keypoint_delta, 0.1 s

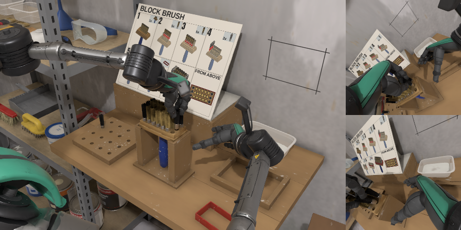R 86 545 756, -79 47 39, 52 17 84, 96, tips 15 -12 123, 21 106 124, 4 106 125, -12 107 122, -28 104 102. L 3 461 760, -1 98 19, -62 14 -77, 4, tips 15 -37 124, 25 -58 126, 6 -55 125, -10 -43 56, -22 -42 51. Base. Camera 692, -1 53 85, 100 1 0

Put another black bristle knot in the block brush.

R500500500t500500500i500500500m500500500r500500500l500500500 L500505501503500504497502497t502489497i498509497m501503499r499501500l500500500 B500500500
